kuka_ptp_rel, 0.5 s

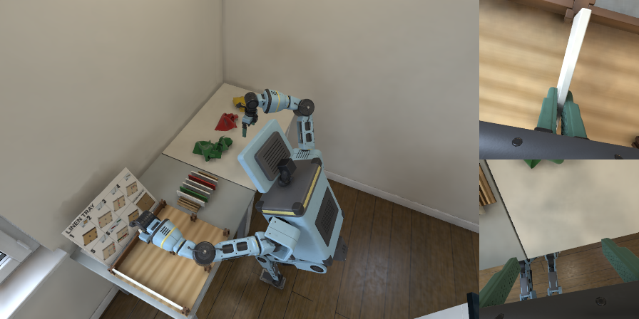R joints 11 144 48 89 138 -98 37, 474 -266 1120, 0 0 -100, 0 -100 0, 110. L joints 128 46 -80 51 -96 100 6, 644 479 882, 2 0 -100, 3 -100 0, 7. Torso joints 281. Base. Camera 51 791 2191, 26 -59 -77, -89 -45 4

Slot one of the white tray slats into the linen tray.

L: PTP_REL {A1 -0.82, A2 -1.17, A3 -0.19, A4 -2.38, A5 0.15, A6 -0.14, A7 -1.10}
L: GRIP(0.0)
